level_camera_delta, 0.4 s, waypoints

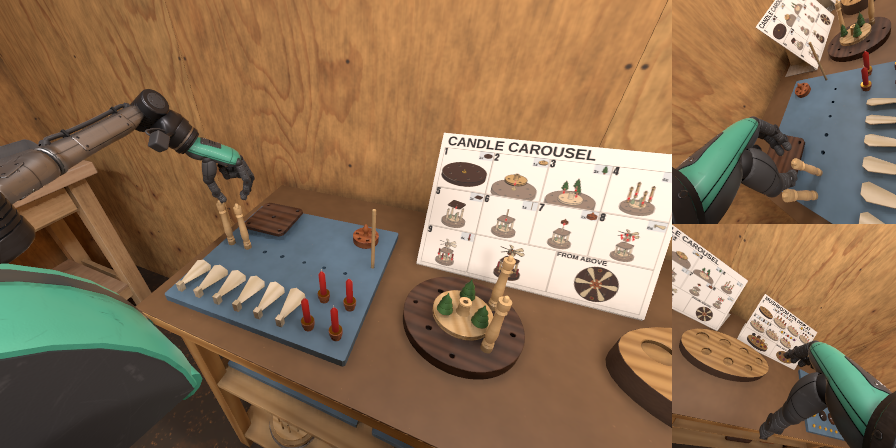R 540 177 -57, 15 97 20, 57 -25 78, 96, tips 15 -12 123, 21 106 124, 4 106 125, -13 107 122, -28 104 102. L -247 337 598, 0 100 1, -93 0 -36, 29, tips 15 -25 124, 24 -69 125, 7 -69 126, -10 -40 66, -21 -39 59. Base. Head 36 32. Camera 509, -3 58 81, 100 5 0

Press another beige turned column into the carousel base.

R500500500 L500505501500500500499t500500500m500500500r500500500l500500499 B500500500
